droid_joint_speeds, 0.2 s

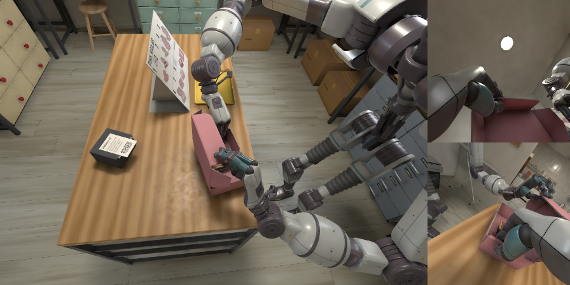R joints 111 65 -106 115 -61 45 118, 559 -186 886, 0 10 -99, -5 99 10, 3, tips 21 45 153, 27 68 155, 6 69 154. L joints 32 28 -26 113 -5 32 42, 625 5 1035, 58 -81 3, 6 0 -100, 0, tips 22 -48 153, 32 -65 155, 7 -67 155. Torso joints 457. Base. Camera 774 295 1574, -21 -52 -83, -96 29 6

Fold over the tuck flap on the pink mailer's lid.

[0.00, 0.00, 0.00, 0.00, 0.00, 0.00, 0.00, 1.00, 0.000, 0.000, 0.000, 0.000, 0.000, 0.000, 0.000, 0.000, 0.000, 0.04, -0.05, 0.01, -0.14, -0.08, 0.30, -0.15, 1.00, 0.000, 0.000, 0.000, 0.000, 0.000, 0.000, 0.000, 0.000, 0.000, 0.000, 0.000, 0.000, 0.00]
